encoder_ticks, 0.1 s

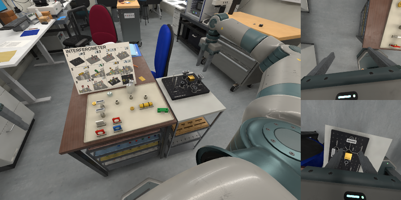R joints 81 75 -71 75 -95 99 -80, 546 -685 907, 1 0 -100, -98 18 -1, 62. L joints 84 55 -71 110 91 -104 53, 561 330 937, 0 0 -100, -1 -100 0, 128. Torso joints 615. Camera 123 -41 1339, 58 -34 -74, -50 -86 0
2965,2905,1242,2904,968,3169,1134,62,3004,2677,1240,3294,3087,861,2656,128,615

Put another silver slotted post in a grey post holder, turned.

2962,2889,1248,2990,978,3179,1144,62,3004,2677,1240,3294,3087,861,2656,128,615
